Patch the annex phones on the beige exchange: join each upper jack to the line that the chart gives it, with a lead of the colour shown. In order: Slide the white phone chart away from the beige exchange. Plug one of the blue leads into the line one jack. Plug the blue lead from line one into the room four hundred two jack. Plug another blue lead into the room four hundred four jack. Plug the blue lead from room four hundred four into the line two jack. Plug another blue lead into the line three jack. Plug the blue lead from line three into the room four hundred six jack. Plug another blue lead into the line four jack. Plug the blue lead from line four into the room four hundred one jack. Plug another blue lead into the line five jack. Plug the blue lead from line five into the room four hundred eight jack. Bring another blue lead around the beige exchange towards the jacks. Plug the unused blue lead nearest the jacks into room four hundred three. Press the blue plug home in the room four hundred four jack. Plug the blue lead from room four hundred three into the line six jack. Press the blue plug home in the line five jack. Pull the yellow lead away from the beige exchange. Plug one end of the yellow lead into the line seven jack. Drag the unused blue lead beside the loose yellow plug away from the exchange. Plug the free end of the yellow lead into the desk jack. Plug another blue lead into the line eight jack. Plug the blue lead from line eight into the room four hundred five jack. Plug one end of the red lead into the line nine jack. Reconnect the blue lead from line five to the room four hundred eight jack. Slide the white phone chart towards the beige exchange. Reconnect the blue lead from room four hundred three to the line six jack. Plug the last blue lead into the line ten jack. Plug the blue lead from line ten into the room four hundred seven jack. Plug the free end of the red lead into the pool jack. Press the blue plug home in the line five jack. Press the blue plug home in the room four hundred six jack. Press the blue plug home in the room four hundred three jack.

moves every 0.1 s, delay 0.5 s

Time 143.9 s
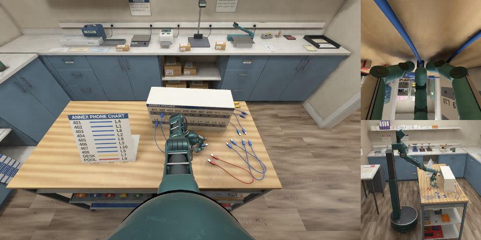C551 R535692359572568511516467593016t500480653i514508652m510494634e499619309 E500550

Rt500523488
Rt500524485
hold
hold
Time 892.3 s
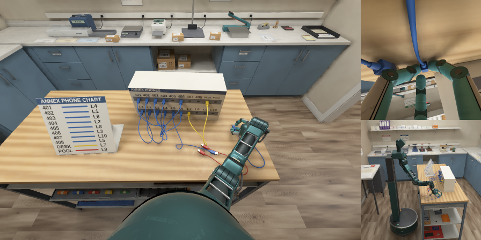C551 R582665372479569570420447528015t500491653i520511655m486508652e539631286 E500550

hold
R500500501t500501501
R500499501
hold
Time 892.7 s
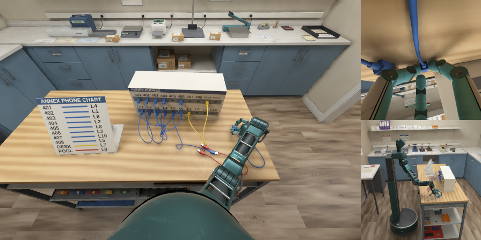C551 R582665372479569570420447528015t500492652i520511655m486508652e539631286 E500550

Ri497498500
Rt500500498i496498500
Ri495497500
Rt500499497i494497500
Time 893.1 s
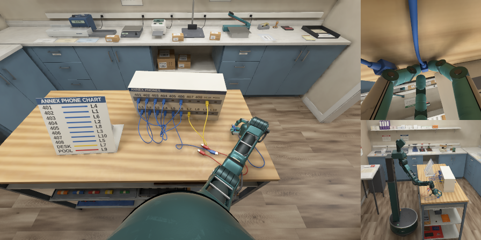C551 R582665372480569570420447528015t500492653i520511655m486508652e539631286 E500550

Ri494497500
Rt500501499
hold
hold
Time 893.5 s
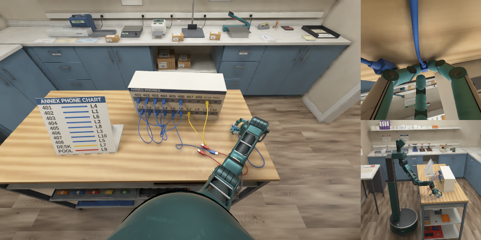C551 R582665372480569570420447528014t500491653i519511656m486508652e539630286 E500550

hold
hold
R498499500500499500500
R496498500
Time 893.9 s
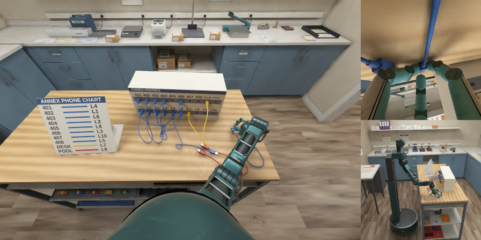C551 R582665372480569570420447528014t500489651i517510657m486508652e539630286 E500550

R492498500500496500500
R489499499500492500500
R486500499500489500500
R484500500500488500500
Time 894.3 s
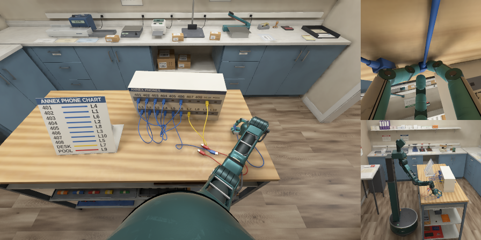C551 R582665372479569570420447528014t500489652i517510657m486508652e539630286 E500550

R485500501500488500500
R487501501501488500500
R491501500501491500500
R494502500500494501500
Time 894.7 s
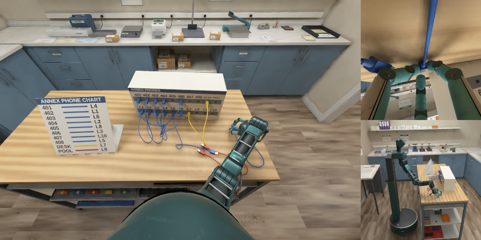C551 R578664371474569568418448522014t500490652i517510657m486508652e538631286 E500550

hold
R499500500500499500500
hold
hold
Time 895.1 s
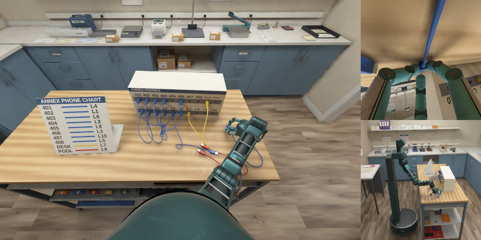C551 R572665371463568563415448507014t500490652i517510657m486508652e538631286 E500550

hold
hold
hold
Rt500500501i511506500
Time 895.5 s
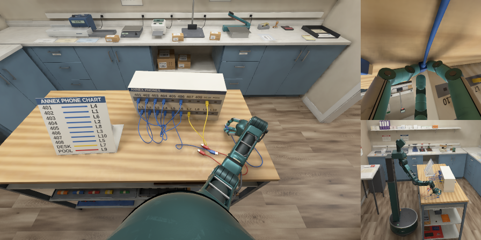C551 R570665371460568561415447504014t500489652i517510657m486508652e538631286 E500550

Rt500501502i509505499
Rt500501503i509505499
Rt500500501i511506500
Rt500500499i513507501
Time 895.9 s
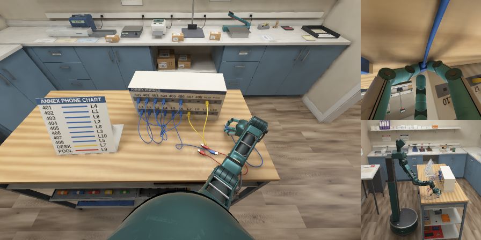C551 R570665371460568561415447504014t500489652i517510657m486508652e538631286 E500550

Ri512507503
Ri505503503
Ri496498502
Ri491495502
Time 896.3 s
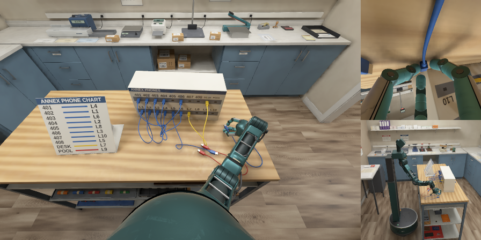C551 R570665371460568561415447504019t500490654i524514656m486508652e538631286 E500550

hold
Ri489494500
Ri492495498
Ri497498497
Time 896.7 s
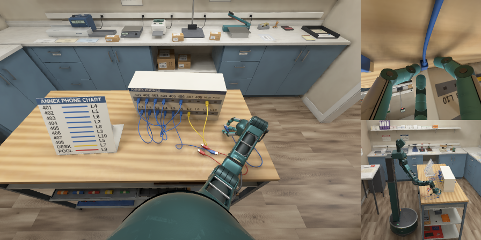C551 R571664372460568562415447504024t500490653i530517657m486508652e538631287 E500550

R501501501500502500500i509505499
R501500500500505500500i509505499
R500500499500509500500i509505498
R499500498500513499500i511506499
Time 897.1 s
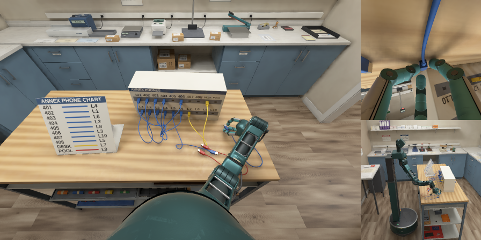C551 R570665371460568561415447504016t500490653i520512659m486508652e538631287 E500550

R499501498500514499500i510506501
R498502499500514500500i506503503
R498503500500512501500i495497503
R498504500499509500500i491495502
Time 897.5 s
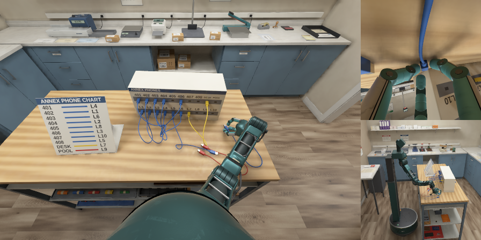C551 R571665371463568563416447508019t500490653i524514656m486508652e538631286 E500550

hold
Ri490494501
R501504502500500500500i493496500
Ri498499500
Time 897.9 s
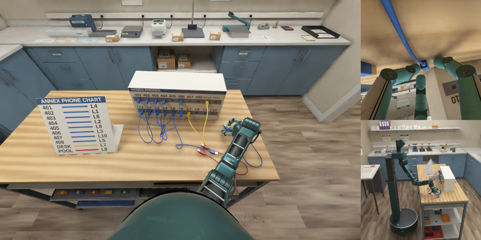C551 R571665371476568569419447524024t500490653i530517656m486508652e534635285 E500550

Ri505503499
Ri509505499
Ri509505499
Rt500502499i501500497
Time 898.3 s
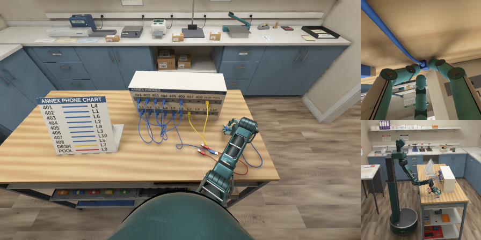C551 R571665371480568570420447529016t500490653i520512658m486508652e532636284 E500550

Ri481489491
Rt500501500i481489492
Ri485491493
Rt500503500
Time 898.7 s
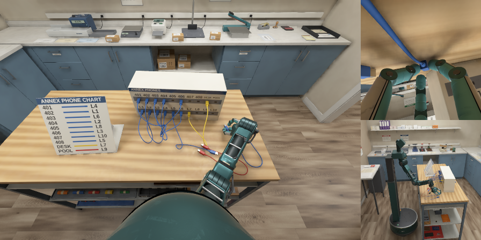C551 R571665371480568571421447529017t500490653i521512656m486508652e532636284 E500550

Rt500505499
Rt500507498
Rt500508497
Rt500509495
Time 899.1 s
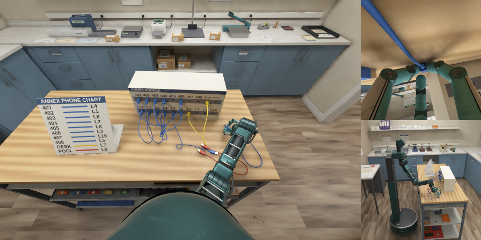C551 R571665371480568570420447529013t500490653i516509653m486508652e532636284 E500550

Rt500509494
hold
hold
hold
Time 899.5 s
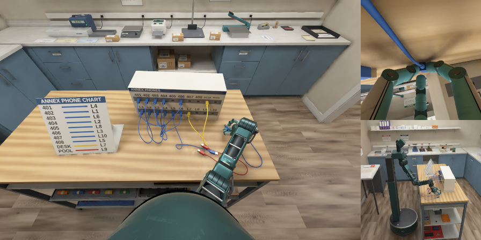C551 R571665371480568570420447529013t500490654i516509653m486508652e532636284 E500550

R500494500500500501500
R499489500500501504500
R499485500499501508500
R499485500498502512500
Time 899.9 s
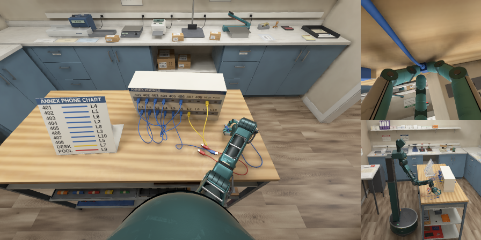C551 R571666371480569570420447529012t500492652i517510653m486508652e532636284 E500550

R499487499498502514500
R499490499499502514500
R499493499499502514500
R499494499498502514500
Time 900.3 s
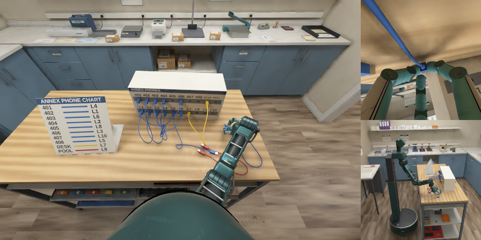C551 R570663371478568570423444530012t500492652i517510653m486508652e532635284 E500550

R500495499498502514500
R499496500498502515500
R498496500499502515500
R498495500499502514500
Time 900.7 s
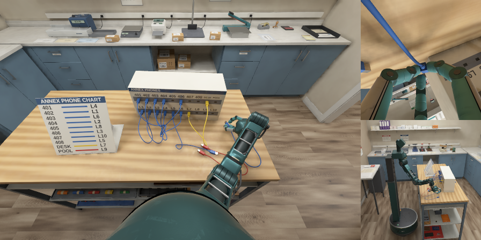C551 R569658371468564569436431534012t500492652i517510653m486508652e537631287 E500550

R497495500498502514500
R496495500498502514500
R495496499498502514500
R494496500499502514500
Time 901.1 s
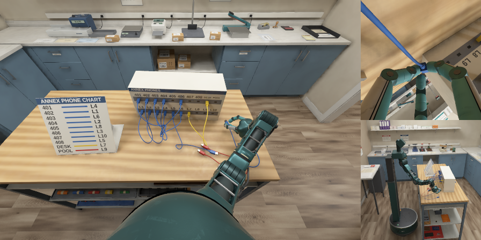C551 R569656370457558569452421538012t500492652i517510653m486508652e543626289 E500550

R493497500499502514500
R493497500498503514500
R492497500498502514500
R491498500499502514500
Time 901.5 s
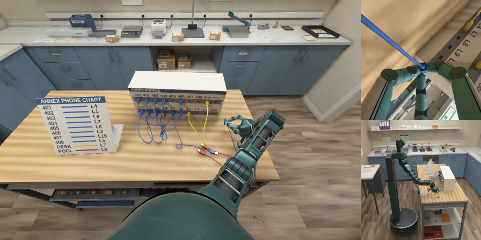C551 R567654370448550569470414541012t500492652i517510653m486508652e547622290 E500550

R491499500499502514500
R491500500498502514500
R491500500498502514500
R490501501499502514500
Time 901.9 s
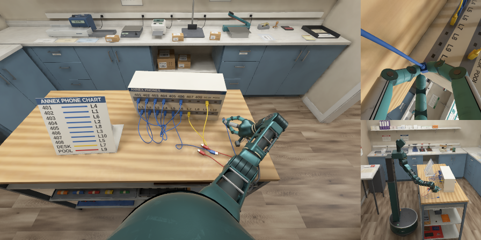C551 R564652370441541570490411544012t500492652i517510653m486508652e550619291 E500550

R490502501499502514500
R489503501498502514500
R488504502498503514500
R485505503498503514500
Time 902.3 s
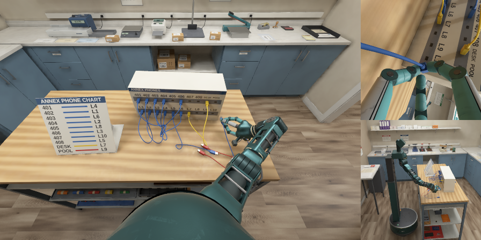C551 R560651371436530571509412546012t500492652i517510653m486508652e552617291 E500550

R482505504499502514500
R480505505499502513500
R478505506499502511500
R476505506499501508500
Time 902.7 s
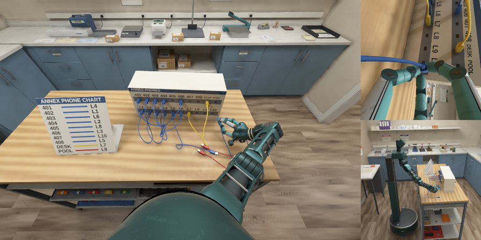C551 R556652371433519572528417548012t500492652i517510653m486508652e553615292 E500550

R475504507500501505500
R474504507500500504500
R474504506
R474503505500500502500
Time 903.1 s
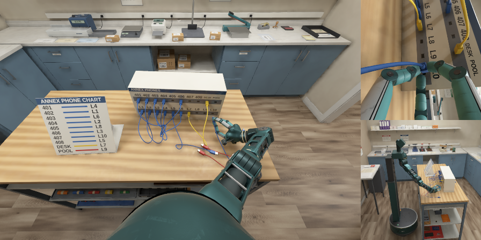C551 R548654373434507574545425548012t500492652i517510653m486508652e552615293 E500550

R475502505
R477501507
R483500507
R490500506
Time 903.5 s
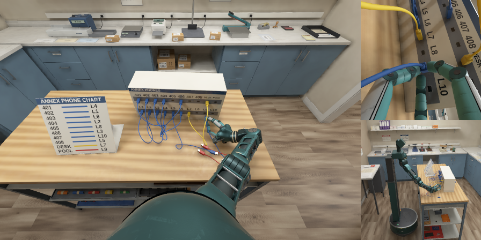C551 R538655376434503575551429548012t500492652i517510653m486508652e545621292 E500550

R496499504
hold
R500500500
hold
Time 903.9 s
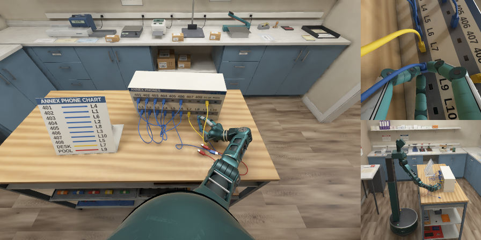C551 R528656378434502575552429548012t500492652i517510653m486508652e538627291 E500550

hold
hold
R501499500
hold
R501499501500501501500
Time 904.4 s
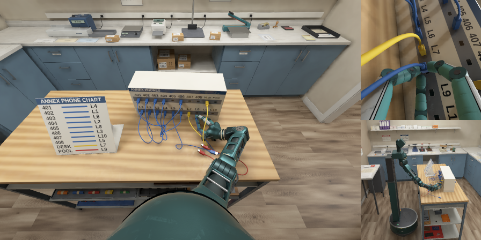C551 R526656379434502575552429548012t500492652i517510653m486508652e537628292 E500550

R501499501
hold
hold
hold
hold
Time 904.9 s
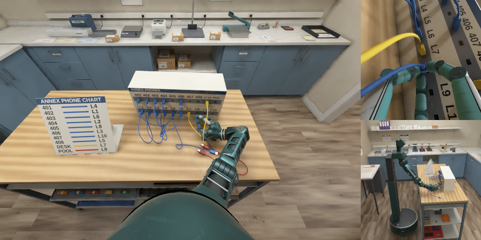C551 R526656379434502575552429548012t500492652i517510653m486508652e537627292 E500550

R500500501
R499500502
R499500502
R500500502
R501500503
R501499504
R500499503
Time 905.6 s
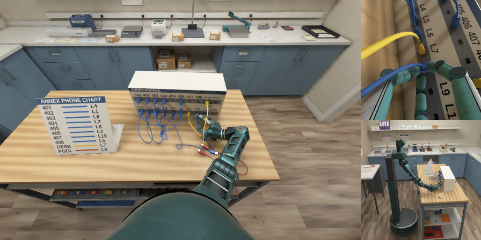C551 R527656380435502576553430548012t500492652i517510653m486508652e537627292 E500550

R500500502
hold
hold
R500500503
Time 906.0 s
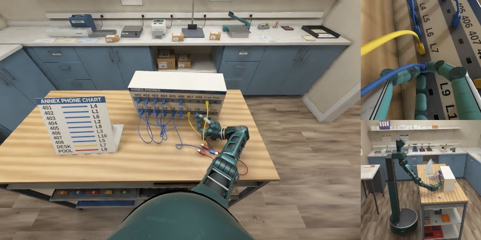C551 R527656381434502576553430548012t500492652i517510653m486508652e538626293 E500550

R500500504
R500500505
hold
R500499503
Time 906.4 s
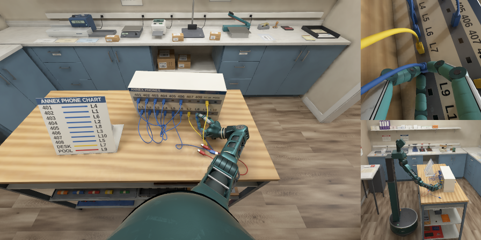C551 R527656381434502575553430548012t500492652i517510653m486508652e538625294 E500550

hold
R499500503
hold
hold
